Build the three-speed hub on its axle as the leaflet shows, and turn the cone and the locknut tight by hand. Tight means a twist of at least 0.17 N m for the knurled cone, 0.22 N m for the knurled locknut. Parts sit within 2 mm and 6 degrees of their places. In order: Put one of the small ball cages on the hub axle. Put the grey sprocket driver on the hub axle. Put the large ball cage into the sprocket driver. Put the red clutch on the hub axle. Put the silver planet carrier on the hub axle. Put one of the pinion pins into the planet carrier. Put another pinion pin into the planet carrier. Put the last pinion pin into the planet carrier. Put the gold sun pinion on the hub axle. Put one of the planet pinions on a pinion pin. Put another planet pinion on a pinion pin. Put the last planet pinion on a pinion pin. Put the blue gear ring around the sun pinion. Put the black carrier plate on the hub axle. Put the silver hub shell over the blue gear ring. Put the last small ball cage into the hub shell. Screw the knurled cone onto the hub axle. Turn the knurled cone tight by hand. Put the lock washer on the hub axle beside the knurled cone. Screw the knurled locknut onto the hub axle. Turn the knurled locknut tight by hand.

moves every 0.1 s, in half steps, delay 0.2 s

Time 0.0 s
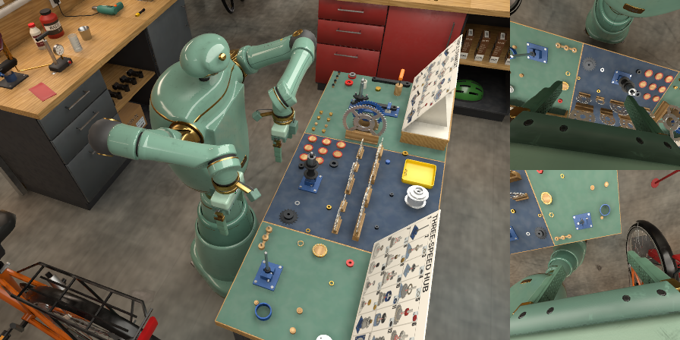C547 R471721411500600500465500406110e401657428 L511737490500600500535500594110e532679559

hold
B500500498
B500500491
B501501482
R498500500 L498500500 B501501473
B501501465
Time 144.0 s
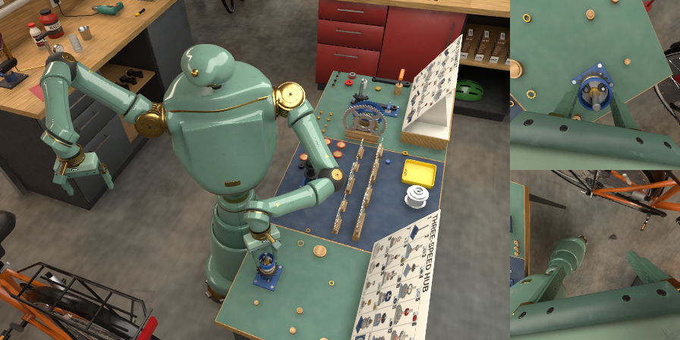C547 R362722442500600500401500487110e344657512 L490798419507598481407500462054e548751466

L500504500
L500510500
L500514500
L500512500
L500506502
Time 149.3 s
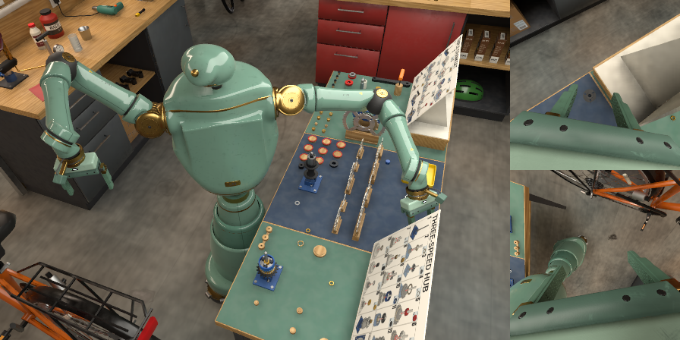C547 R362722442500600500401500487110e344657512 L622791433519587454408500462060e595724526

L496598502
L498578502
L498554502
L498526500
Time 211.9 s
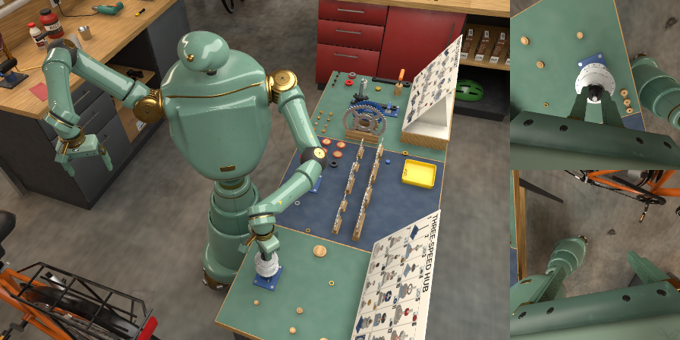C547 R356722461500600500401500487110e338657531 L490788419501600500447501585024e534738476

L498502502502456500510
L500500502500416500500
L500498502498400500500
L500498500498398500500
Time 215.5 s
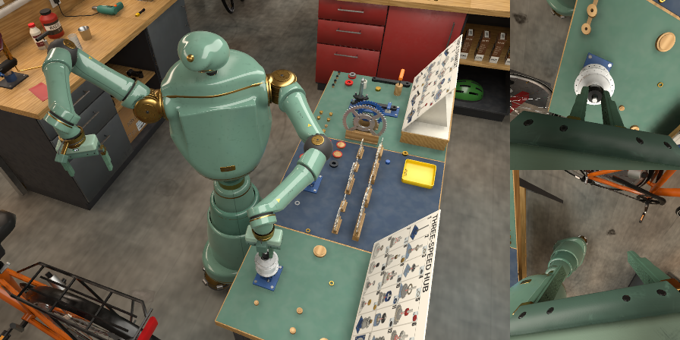C547 R357722462500600500401500487110e338657531 L491789419500600500591500458024e537723473

L494498497500608502500
L492498499500610502500
L492498499500610502500
L492498501500610502500
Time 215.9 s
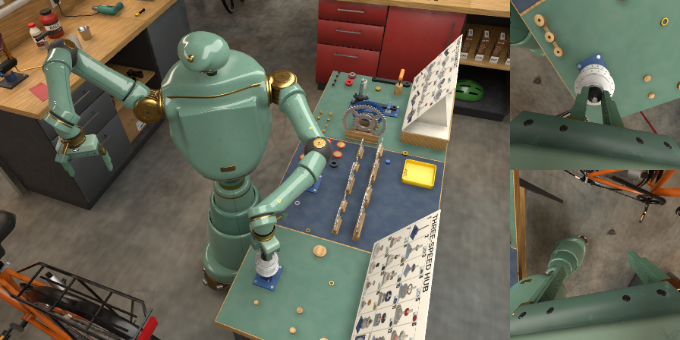C547 R357722461500600500401500487110e338657531 L491789419501600500530500405024e537727474

L492500501500610502500
L492500503502610502500
L492500503502610502500
L492500503502610502500
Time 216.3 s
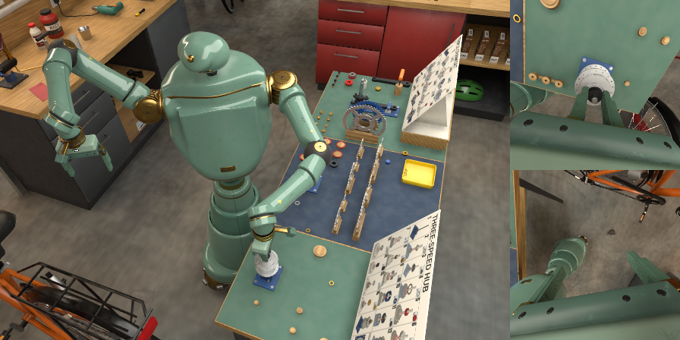C547 R356722461500600500401500487110e338657531 L491789418501600500450500414024e536731474

L494500503502608502500
L494498505502610500500
L494498505502610500500e496508502
L495498506502610500500
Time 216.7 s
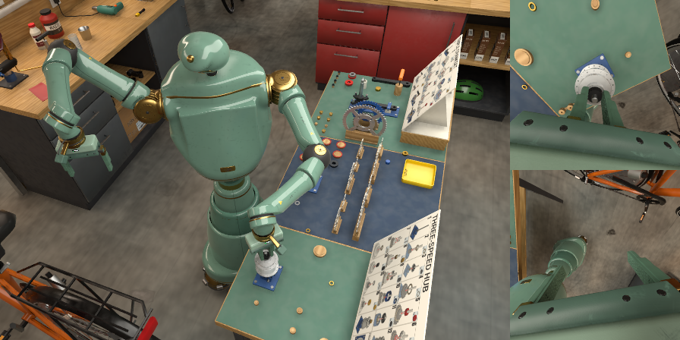C547 R356722461500600500401500487110e338657531 L490789418500600500402500478024e535735475

L495500506500610500500
L495500506500610500500
L497500506502608500500
L498500504502602500500
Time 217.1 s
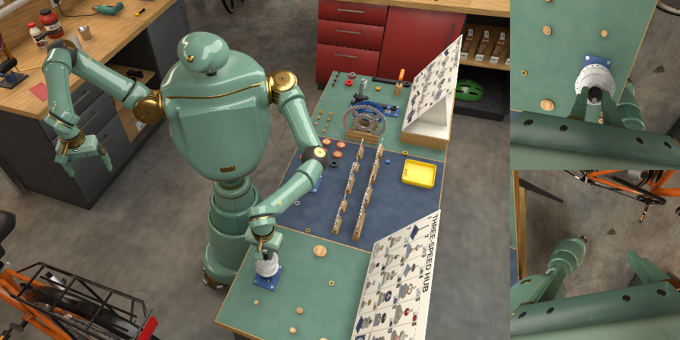C547 R356722461500600500401500487110e338657531 L490789418501600500418501558024e535737475

L500500504500564500500
L500500504500522500500
hold
hold
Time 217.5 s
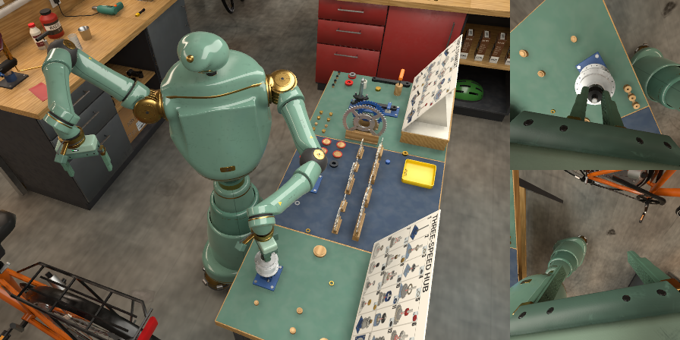C547 R356722461500600500401500487110e338657531 L490789419501600500464500593024e534739476

L500500504500454500514
L500500504500408500510
L500500504500394500500
L500498500500392500500
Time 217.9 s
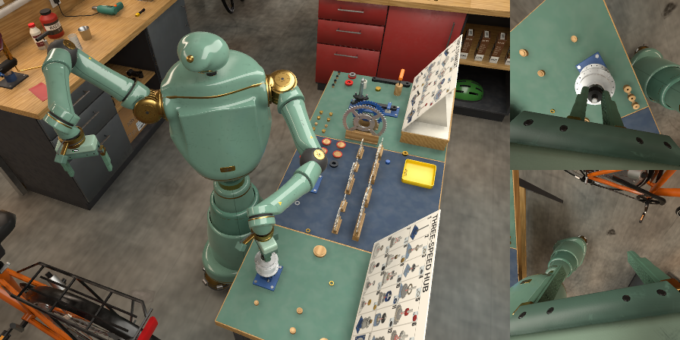C547 R356722461500600500401500487110e338657531 L490789419500600500443500582034e534738476

L500498500500392500500
L500498500500394500500
L502500502500394500500
L502498502500392500500
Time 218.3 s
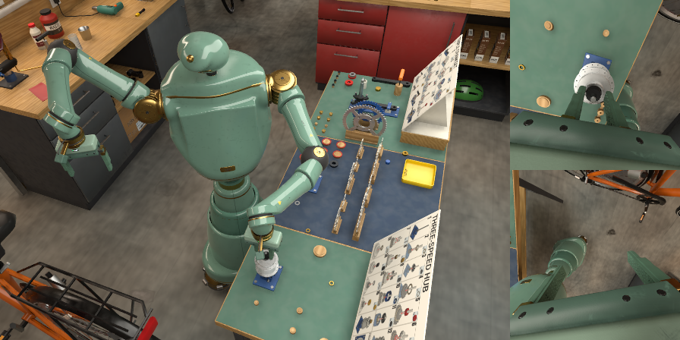C547 R356722461500600500401500487110e338657531 L490789419500600500401500514034e535735475

L500498500500392500500
L500498500500392500500
L500498500500394500500e504478496
L500500502500394500500
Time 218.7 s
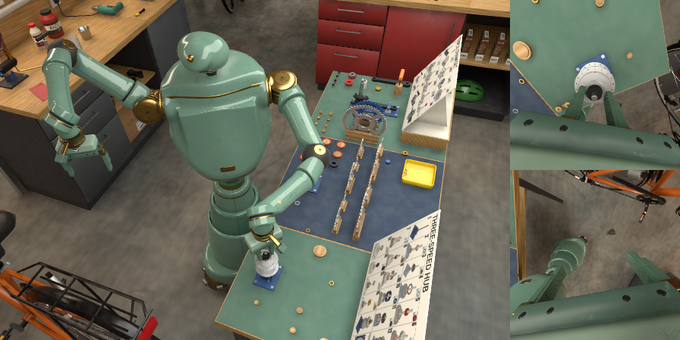C547 R356722461500600500401500487110e338657531 L490789419500600500423500436034e536732474

L500498502500394500500
L500498500500392500500
L500498500500394500500
L500500500500394500500
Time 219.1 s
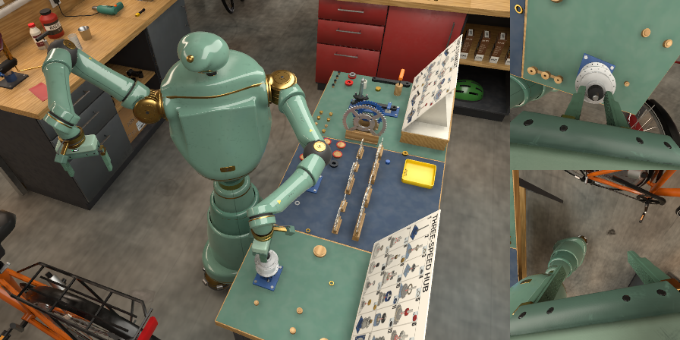C547 R356722461500600500401500487110e338657531 L490789419500600500495500400034e537728474

L500498500500394500500
L500498502500392500500
L500498502500392502500
L500500500500394502500
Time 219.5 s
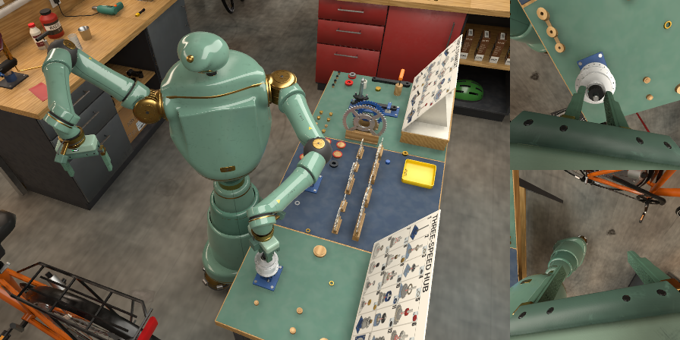C547 R356722461500600500401500487110e338657531 L490789418500600500570500429034e537724473

L502500500500394500500e496474496
L500498502500392500500
L500496502500392500500
L500498502500394500500
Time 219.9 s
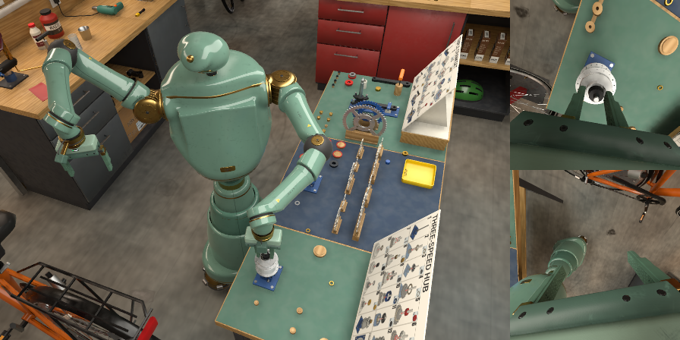C547 R356722461500600500401500487110e338657531 L490789418500600499600500504034e536719473

L500500500500394500500
L500500500500408500466
L502498500500486500500
L500498500500568502500
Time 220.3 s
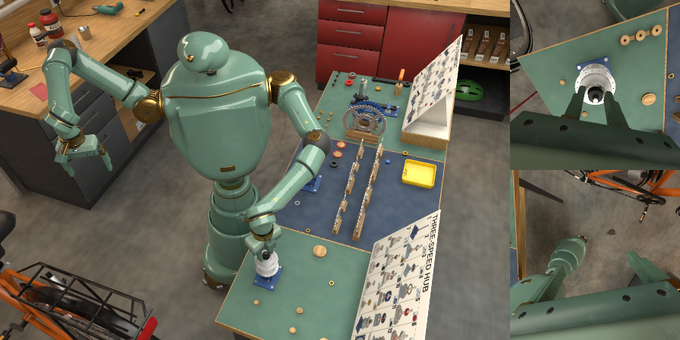C547 R356722461500600500401500487110e338657531 L490789419501600500566500576031e535715472

L498498500500602502500
L498498500500608500500
L498498498500608500500
L496498498500610502500
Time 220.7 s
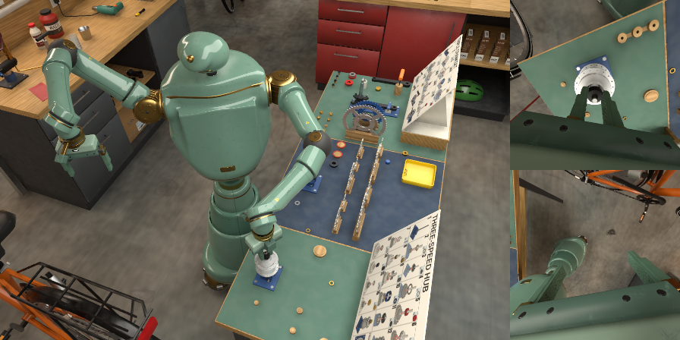C547 R356722461500600500401500487110e338657531 L490789419500600500592500538024e536719473

L496498498500610502500e500514502
L496498498498610502500
L494498499498608502500
L494498499500608502500
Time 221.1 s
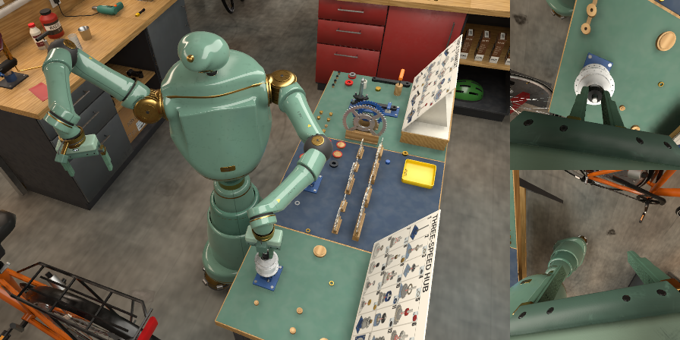C547 R356722462500600499401500487110e338657531 L491789419500600500590500457024e537723473

L494498499500610502500
L494498499500610502500
L492498499500608502500
L492498501500608502500
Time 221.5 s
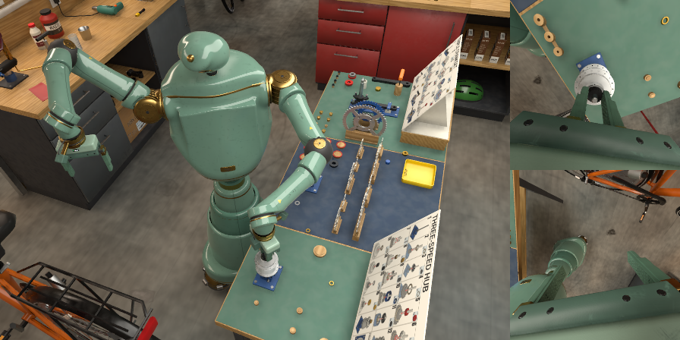C547 R357722461500600500401500487110e338657531 L491789418500600500529500404024e537727474

L492498501500610502500
L492498503500610500500
L492498503500608500500
L494498503502608502500
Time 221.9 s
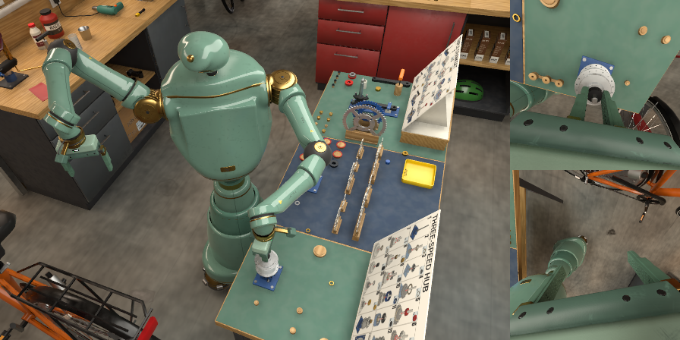C547 R356722461500600500401500487110e338657531 L491789418500600500449500414024e536731474

L494498503502610502500
L494498503502610500500
L494498503500610500500e496508502
L496498504500610502500
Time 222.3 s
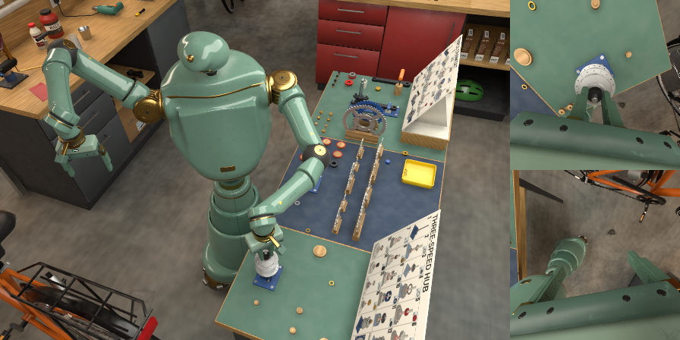C547 R356722461500600500401500487110e338657531 L490789418500600500402501479024e535735475

L496498504502610500500
L496498504502610500500
L496498504500608502500
L498498504500602502500
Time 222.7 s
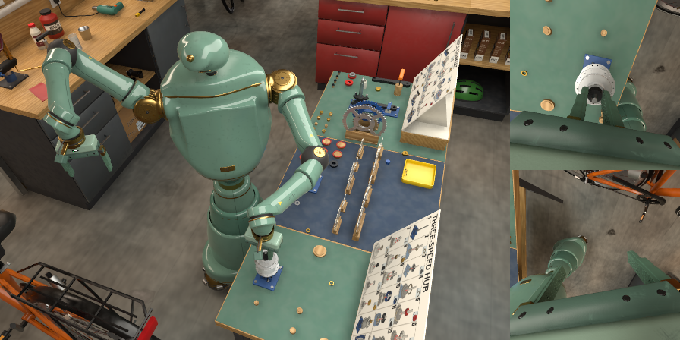C547 R356722461500600500401500487110e338657531 L490789418501600500419501558024e534737475

L498498504500564500500
hold
hold
hold
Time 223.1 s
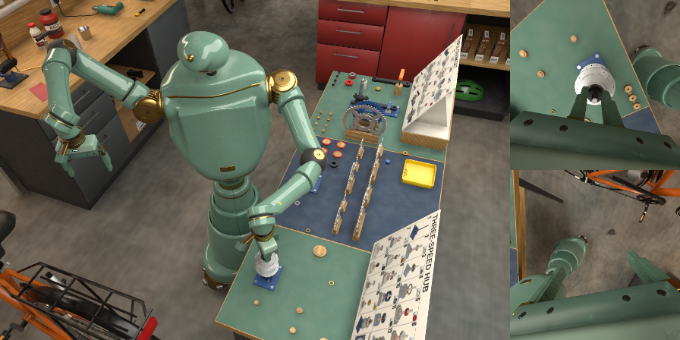C547 R356722461500600500401500487110e338657531 L490789419501600500464501593024e534739476

L498498502500458500515
L498498502500416502510
L500498502500402500500
L502498502500400500500
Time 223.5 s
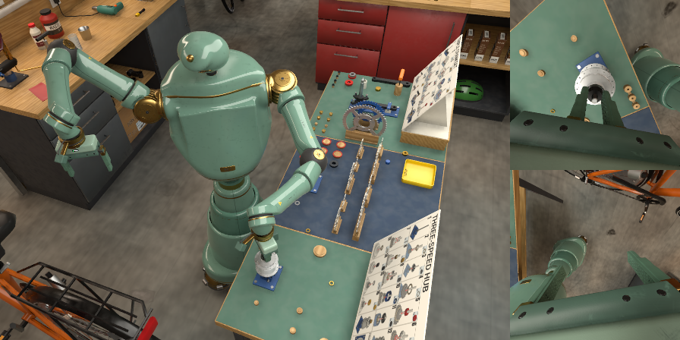C547 R356722461500600500401500487110e338657531 L490789419501600500445500583039e534738476

L500500502500400500500
L500500500500400500500
L500498500500402500500
L502498502500400500500
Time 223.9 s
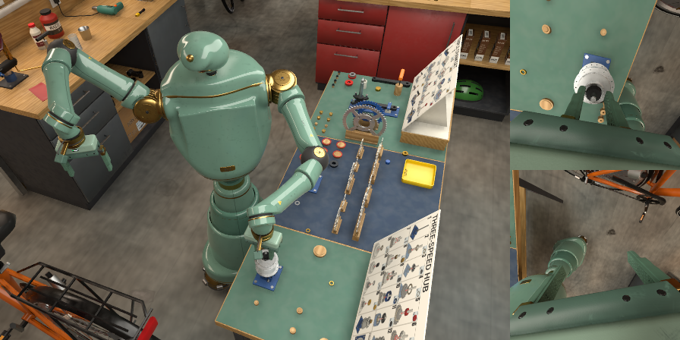C547 R356722461500600500401500487110e338657531 L490789419500600500402500521034e535735475

L502498502500400500500
L500498500500402500500
L500500500500400500500e504480496
L500500500500400500500
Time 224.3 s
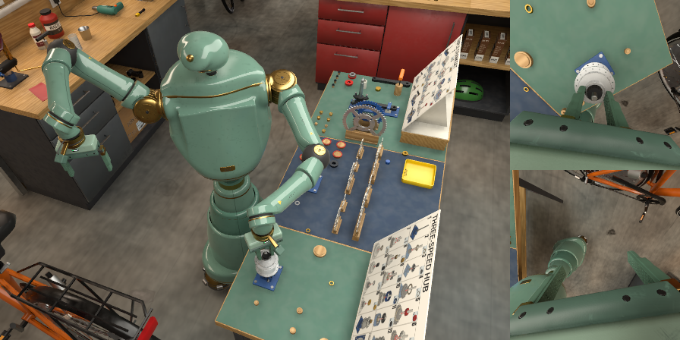C547 R356722461500600500401500487110e338657531 L490789419500600500415500447034e536733475

L500498500500402500500
L500498500500400500500
L500498502500400500500
L500498502500402500500
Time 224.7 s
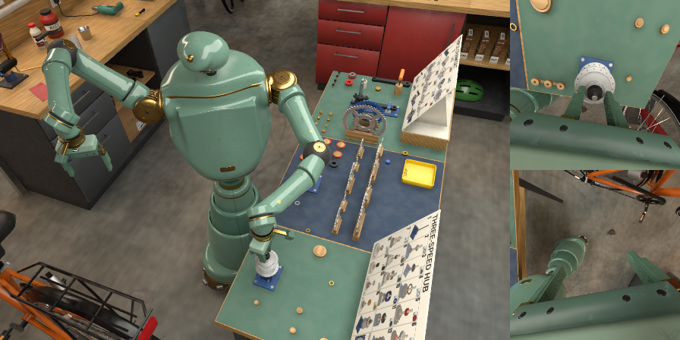C547 R356722461500600500401500487110e338657531 L490789418500600500476500403034e536729474

L500500502500402502500
L500498500500400500500
L500498500500400500500
L500500500500402500500
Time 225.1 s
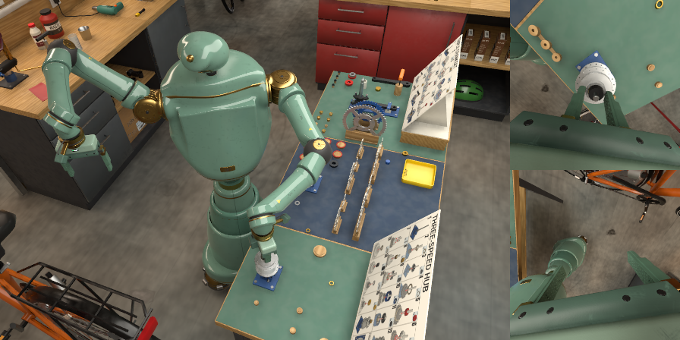C547 R356722461500600500401500487110e338657531 L490789418499600500550500414034e537726473

L500498500500402500500
L500498502500400500500e500476498
L500498502500400500500
L500498502500400502500
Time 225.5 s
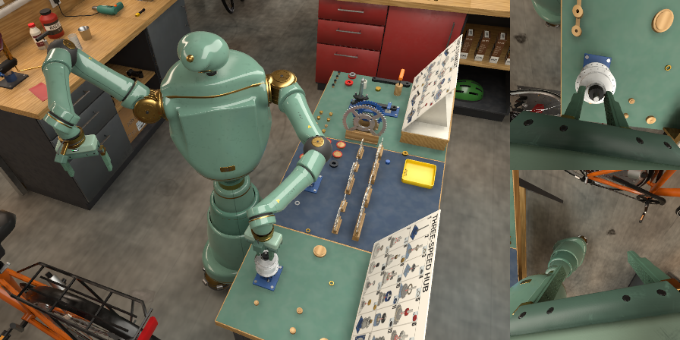C547 R356722461500600500401500487110e338657531 L490789418500600500596500473034e536721473

L502498500500400500500
L502500500500402500500
L500500500500402500500
L500498502500414500466
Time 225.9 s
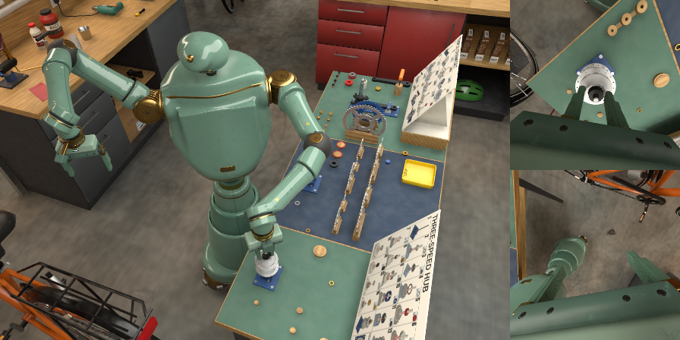C547 R356722461500600500401500487110e338657531 L490789418500600500588500548034e536718472

L500498502500488500500
L498498500500568502500
L498498500500604502500e506514503
L498498500500610500500
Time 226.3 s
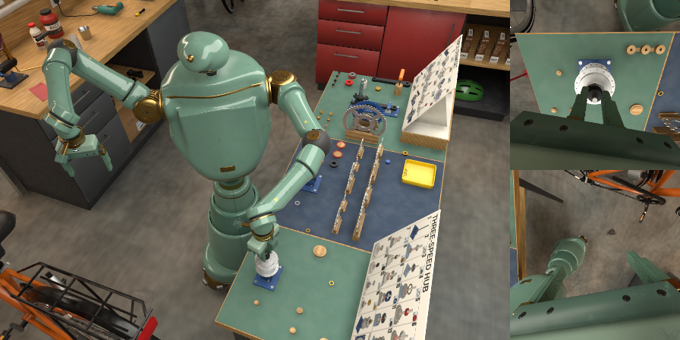C547 R356722461500600500401500487110e338657531 L490789419501600500570500572024e536717472

L498498500500610500500
L498498500500610502500
L496498500500608502500
L496498500500608502500
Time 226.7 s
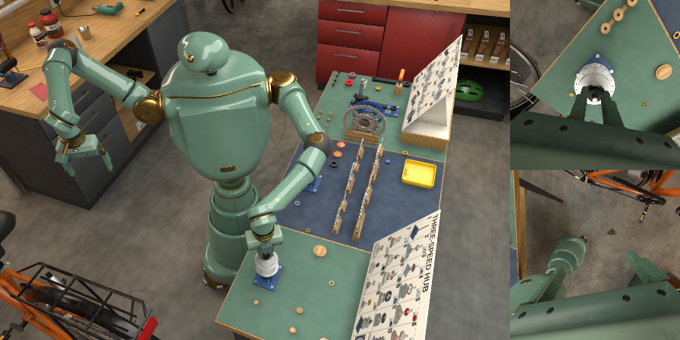C547 R356722461500600500401500487110e338657531 L491789419500600500600500497024e537721473

L496498500500610502500
L496498500500610502500
L496498500500608502500
L496498500500608502500
